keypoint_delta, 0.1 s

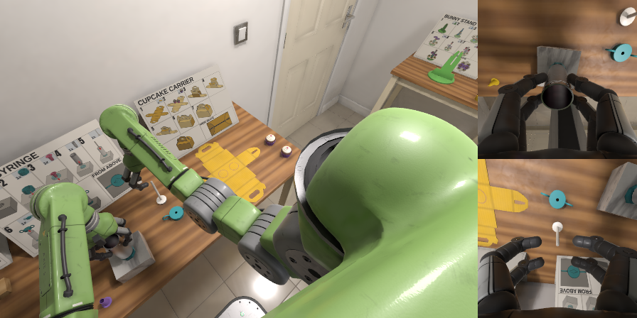R -293 635 418, 0 100 0, -62 0 -79, 42, tips 18 -29 131, 18 29 130, -18 29 131, -18 -29 131. L -357 663 210, 0 100 0, 76 0 65, 29, tips 18 22 146, 18 -23 147, -18 -23 147, -18 23 147. Base. Camera 820, 0 79 62, 100 0 0

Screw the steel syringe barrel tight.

R500500500500500500500500500t500500500i500500500m500500500r500499500 L500503500483499481519499519t500487495i500521492m500520492r500479492 B500500500
